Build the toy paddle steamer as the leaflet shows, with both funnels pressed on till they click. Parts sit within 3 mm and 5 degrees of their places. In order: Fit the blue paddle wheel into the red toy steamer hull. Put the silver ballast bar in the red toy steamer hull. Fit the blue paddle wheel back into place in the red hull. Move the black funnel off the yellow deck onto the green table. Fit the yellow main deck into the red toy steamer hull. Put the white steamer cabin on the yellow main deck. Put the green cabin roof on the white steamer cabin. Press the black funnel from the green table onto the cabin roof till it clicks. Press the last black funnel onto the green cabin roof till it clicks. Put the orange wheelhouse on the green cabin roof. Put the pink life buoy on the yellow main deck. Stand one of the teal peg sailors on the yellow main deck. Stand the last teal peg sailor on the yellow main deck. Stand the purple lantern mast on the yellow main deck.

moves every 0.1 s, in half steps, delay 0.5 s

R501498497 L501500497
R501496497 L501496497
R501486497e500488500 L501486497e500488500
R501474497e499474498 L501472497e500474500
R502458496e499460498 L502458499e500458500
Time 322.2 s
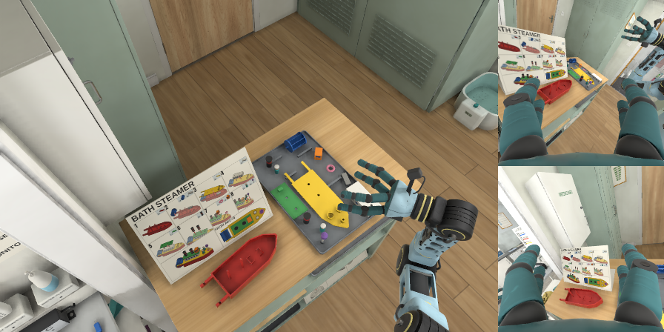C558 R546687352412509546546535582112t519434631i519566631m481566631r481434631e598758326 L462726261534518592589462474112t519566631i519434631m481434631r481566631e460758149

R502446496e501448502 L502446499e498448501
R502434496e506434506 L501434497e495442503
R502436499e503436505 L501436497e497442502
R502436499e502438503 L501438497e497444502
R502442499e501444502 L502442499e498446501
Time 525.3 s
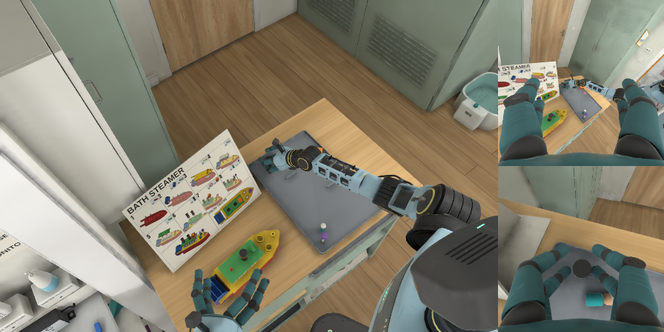C558 R497793440437564544557500582028t519477631i519522631m481523631r481477631e584733366 L477683297520518596592462488112t519566631i519434631m481434631r481566631e492715186

Rt500504500i500496500m500501500r500499500
Rt500504500i500496500m500501500r500499500
Rt500504500i500496500
Rt500504500i500496500
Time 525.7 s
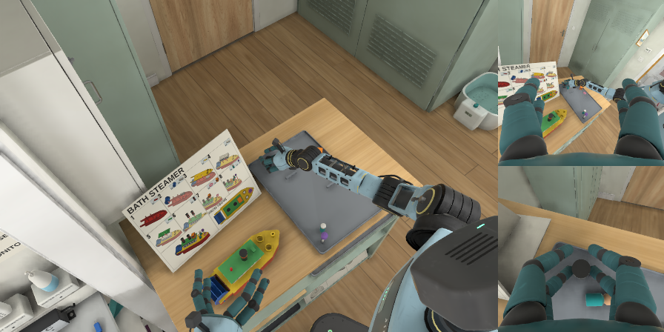C558 R497793440437564544557500582019t519482631i519517631m481519631r481482631e584733366 L477683297520518596592462488112t519566631i519434631m481434631r481566631e492715186

Rt500504500i500496500
Rt500504500i500496500
Rt500504500i500496500
Rt500504500i500496500
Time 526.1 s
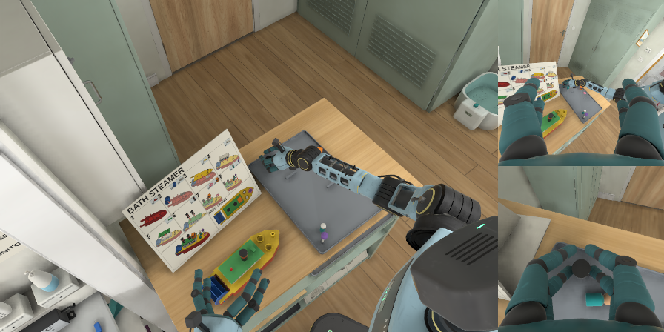C558 R497793440437564544557500582009t519487631i519513631m481519631r481481631e584733366 L477683297520518596592462488112t519566631i519434631m481434631r481566631e492715186

Rt500503499i500494498m500493498r500507498
Rt500513493i500479488m500477490r500523490
Rt500502499i500496498m500497499r500503499
Rt500513493i500479488m500480491r500520491
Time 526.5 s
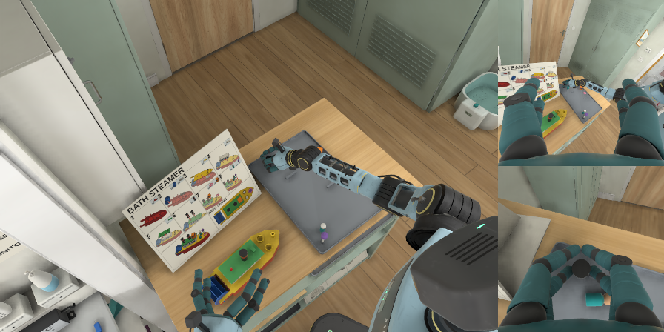C558 R497793440437564544557500582000t519492631i519508631m481519631r481481631e584733366 L477683297520518596592462488112t519566631i519434631m481434631r481566631e492715186

Rt500523485i500465474m500464478r500536478
Rt500529479i500459464m500457469r500543469
Ri500460464r500542469
hold
hold
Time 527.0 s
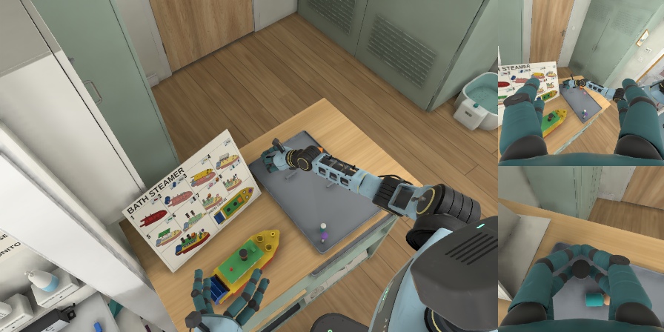C558 R497793440437564544557500582000t519494630i519506631m481517630r481484631e584733366 L477683297520518596592462488112t519566631i519434631m481434631r481566631e492715186

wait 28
R502482499
R502466495
R498442480500494500500
R492428461500488500500
R480422433500478500500
R473424407500470500500
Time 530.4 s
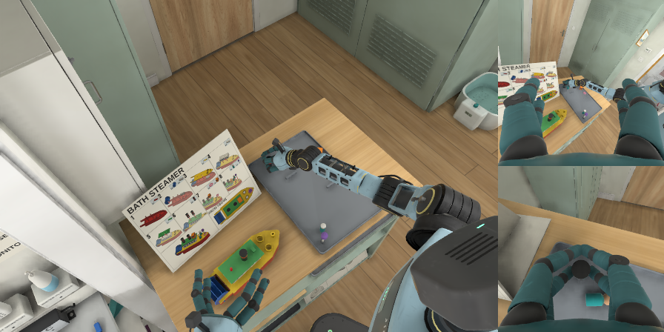C558 R497793440437564544557500582000t519496629i519505630m481515630r481485630e584733366 L477683297520518596592462488112t519566631i519434631m481434631r481566631e492715186

R467434390501464502500e541498500
R465442377501460502500e536496503
R462452372498458501500e527494503
R463458369498458501500e516496505
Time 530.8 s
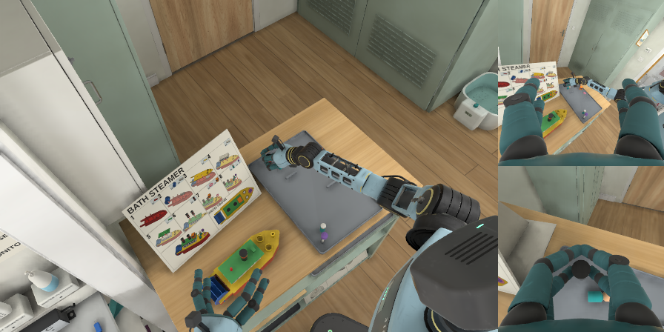C558 R496786438436564542555500583000t519496629i519505630m481515630r481485630e588734366 L477683297520518596592462488112t519566631i519434631m481434631r481566631e492715186

R463462369498458501500
R463464369498458501500
R461464370498456501500
R460464369498456501500
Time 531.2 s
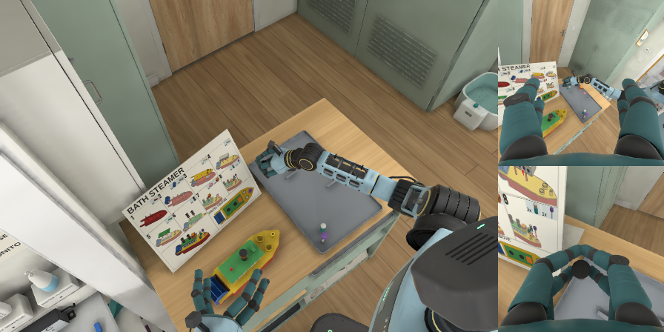C558 R491774421429563531539499592000t519496629i519505630m481515630r481485630e596734365 L477683297520518596592462488112t519566631i519434631m481434631r481566631e492716186

R460464369498456501500
R462464368498456501500
R462464368498456501500
R462466368500456500500
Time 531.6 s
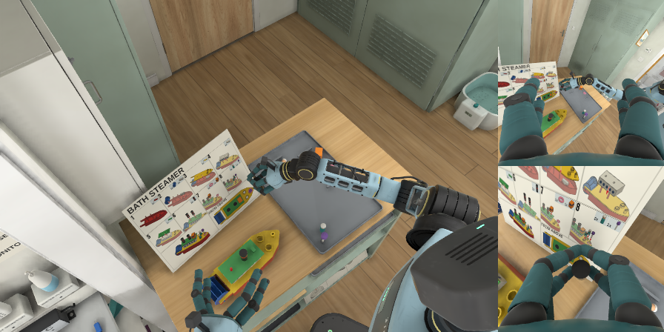C558 R484767399424563514517500599000t519496629i519505630m481515630r481485630e598734365 L477683297520518596592462488112t519566631i519434631m481434631r481566631e492716186

R462470368500456500500
R460476369500456500500
R460492369498456501500
R461508370498458501500
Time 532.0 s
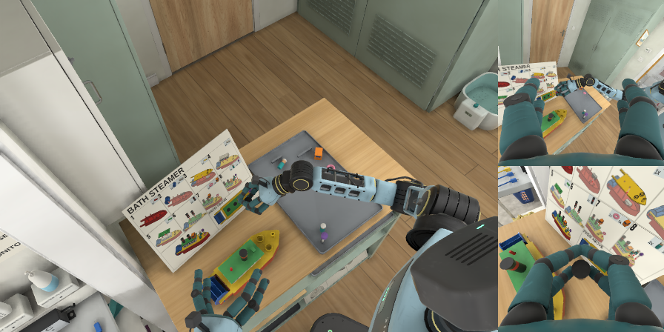C558 R477762377423563495493500600000t519496629i519505630m481515630r481485630e595734365 L477683297520518596592462488112t519566631i519434631m481434631r481566631e492716186

R468530387498464501500
R476546413498472501500
R486554446500482500500
R494552469500490500500
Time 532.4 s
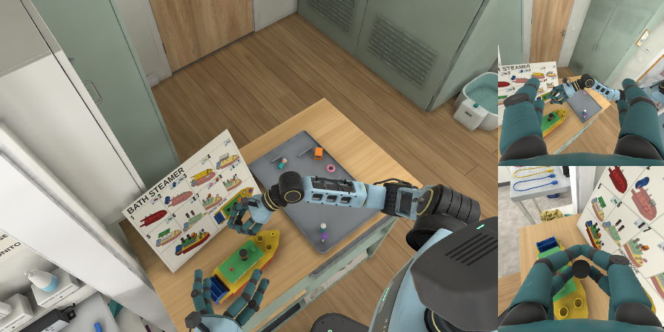C558 R471757355427564476469500595000t519496629i519505630m481515630r481485630e587735364 L477683297520518596592462488112t519566631i519434631m481434631r481566631e492716186

R499538487
R502524495
R502510499500498500500
hold
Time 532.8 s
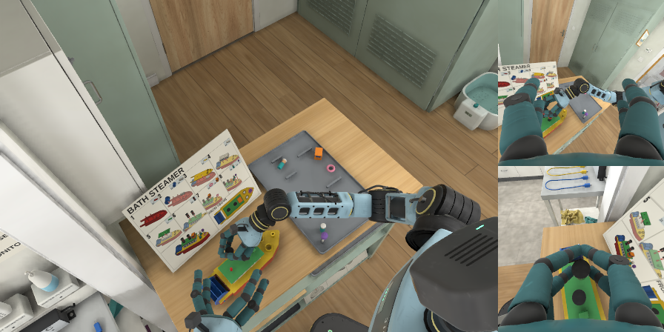C558 R465760336433563461450500586000t519496629i519505630m481515630r481485630e578736360 L477683297520518596592462488112t519566631i519434631m481434631r481566631e492716186

hold
hold
hold
R504502500
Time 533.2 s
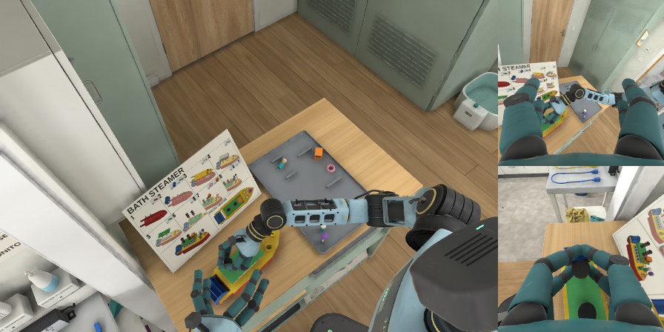C558 R464768332435563458446500584000t519496629i519505630m481515630r481485630e576737358 L477683297520518596592462488112t519566631i519434631m481434631r481566631e492716186

R506508499
R506512499
R504514500
R503512498
R502512499
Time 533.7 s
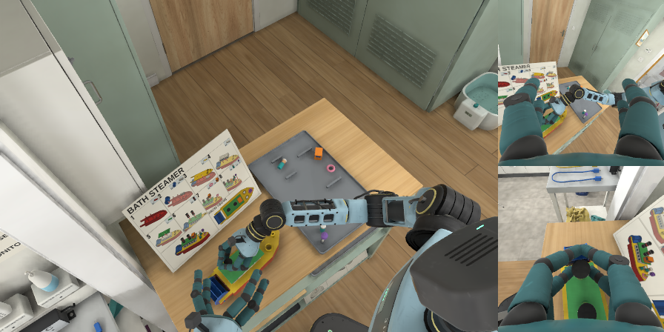C558 R464768332435564458445500584000t519496629i519505630m481515630r481485630e576737358 L477683297520518596592462488112t519566631i519434631m481434631r481566631e492716186

R502514499
R503514501
R503514501
R503512501501500502500
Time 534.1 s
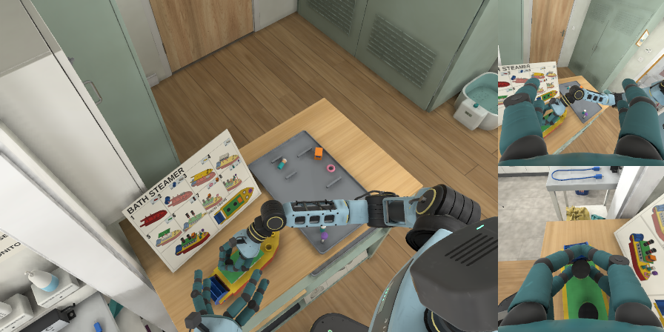C558 R464770332435564458445500584000t519496629i519505630m481515630r481485630e577737358 L477683297520518596592462488112t519566631i519434631m481434631r481566631e492716186

R503514501
R503514501
R503512501
R502510499
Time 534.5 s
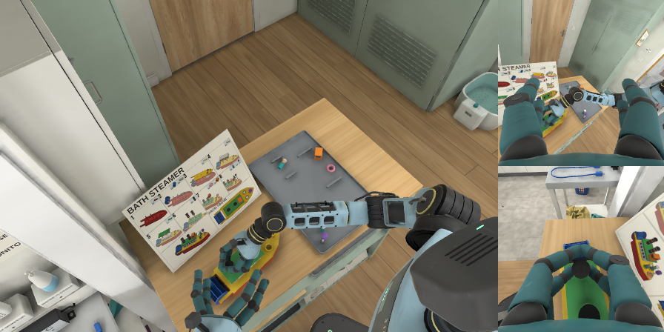C558 R464773332435563458445500584000t519496629i519505630m481515630r481485630e577738357 L477683297520518596592462488112t519566631i519434631m481434631r481566631e492716186

R502510499
hold
hold
R500500500
